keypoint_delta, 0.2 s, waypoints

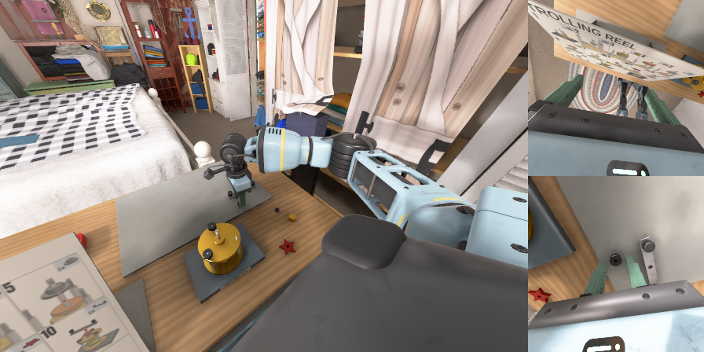R -86 461 436, 0 100 1, -48 -1 88, 35. L -426 165 -32, 0 100 0, 75 0 67, 110. Base. Head -42 39. Camera 503, 0 63 78, 100 0 0

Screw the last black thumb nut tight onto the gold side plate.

R500512499499499501499499501 L500500500 B500500500
